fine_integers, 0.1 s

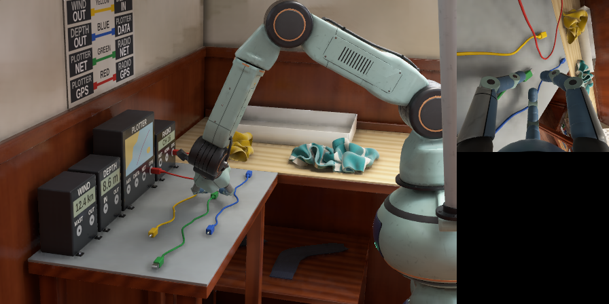R 496 -67 863, 16 -80 -57, -79 -46 41, 29, tips 0 -23 147, 20 11 147, -20 12 147. Base. Camera 15 1644 1487, 24 -93 -29, -97 -26 2
49585,-6724,86347,20703,-9254,6896,2938,0,-2253,14671,1972,1148,14701,-1960,1150,14660,0,0,0

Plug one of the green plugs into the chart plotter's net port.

49921,-8096,84844,20745,-9223,6898,2987,0,-2233,14675,2025,1139,14719,-2012,1108,14666,-1,4,1
